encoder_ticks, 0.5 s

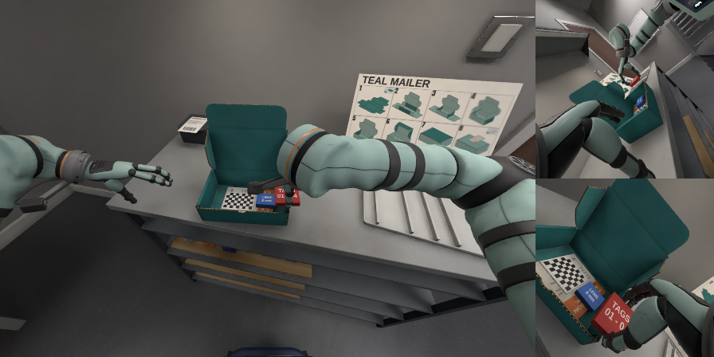R joints 93 45 -58 123 105 -132 138, 480 -46 948, 0 -1 -100, 100 -1 0, 51, tips 13 6 105, 18 70 105, 3 70 105. L joints 32 69 3 104 144 -87 -23, 486 280 944, 10 -36 -93, -25 89 -38, 81, tips 13 10 103, 18 -90 104, 3 -90 105. Torso joints 156. Base. Head 0 31. Camera 211 1 1268, 70 0 -71, 0 -100 0
3104,2559,1390,3453,3241,550,3618,51,13,6,105,18,70,105,3,70,105,2412,2833,2077,3229,3689,1055,1781,81,13,10,103,18,-90,104,3,-90,105,156,0,0,2048,2047,2406

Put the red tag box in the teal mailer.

3177,2373,1337,3255,3206,539,3662,37,14,21,104,18,60,104,3,65,104,2412,2834,2079,3230,3690,1055,1782,81,13,10,103,18,-90,104,3,-89,105,155,0,0,2048,2046,2406
